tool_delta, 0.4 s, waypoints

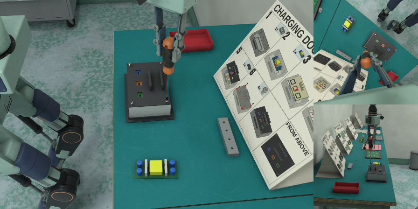R 29 446 588, 0 100 -1, -83 0 56, 31. Base. Camera 687, 0 74 68, 100 0 0

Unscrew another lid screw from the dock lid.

R500502509500500547470 B500500500
